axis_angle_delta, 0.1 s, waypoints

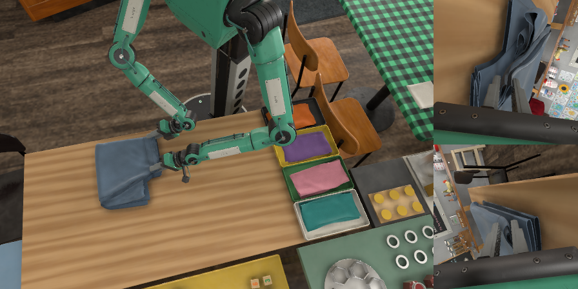R 457 48 52, 71 -49 -50, -41 28 -87, 18. L 548 180 52, 71 -49 -50, 41 -29 87, 18. Base. Camera 688 652 1293, -31 -27 -91, -71 70 3

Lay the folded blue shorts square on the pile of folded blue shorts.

right position: -2.9 2.1 1.4; rotation: 0.55 0.83 0.11 0.3; gripper: 1.8
left position: -2.8 2.0 1.2; rotation: 0.97 0.14 0.21 0.1; gripper: 1.9
base: 0.0 0.0 0.0
